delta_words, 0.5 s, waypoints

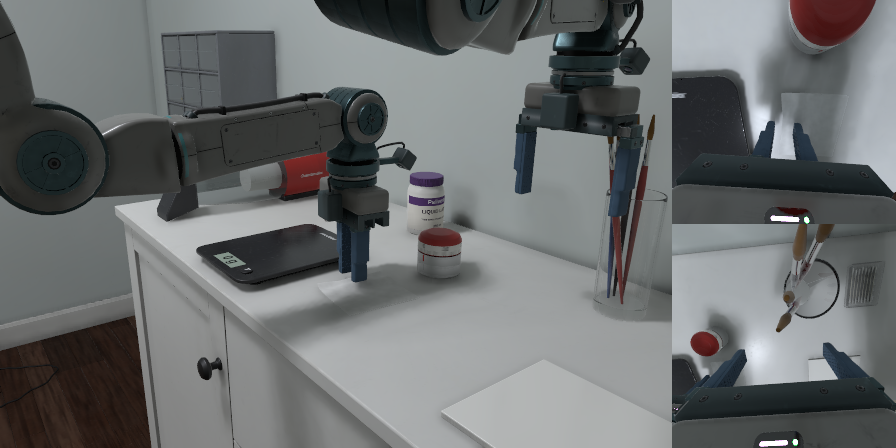R 264 166 633, 0 100 0, 58 0 -82, 110. L 21 298 736, 0 100 0, 46 0 -89, 26. Camera 320, 0 30 95, 100 1 0

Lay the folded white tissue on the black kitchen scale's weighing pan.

R right 0 L left 1 down 13 tipaway 0 close 26
